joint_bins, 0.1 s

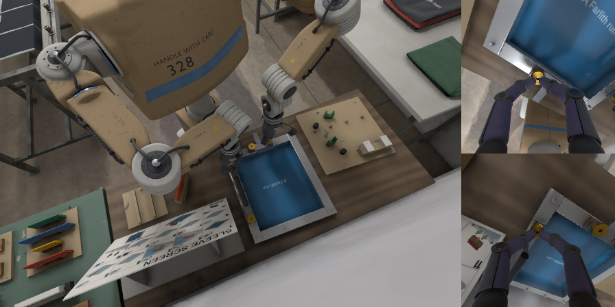R joints 77 4 -98 100 -85 -16 92, 296 -88 77, 3 -3 -100, -7 100 -3, 4, tips 0 -12 146, 0 9 146. L joints 94 0 -123 101 -57 -2 -67, 307 88 71, 0 0 -100, 25 -97 0, 4, tips 0 9 145, 0 -11 146. Torso joints 629. Base. Camera 541 -252 836, -35 23 -91, 67 74 -7

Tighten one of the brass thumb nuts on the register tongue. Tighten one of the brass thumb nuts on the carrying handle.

128 127 129 125 128 131 167 11 128 128 128 128 128 128 132 126 122 131 135 128 89 17 128 129 128 128 128 128 128 128 128 128
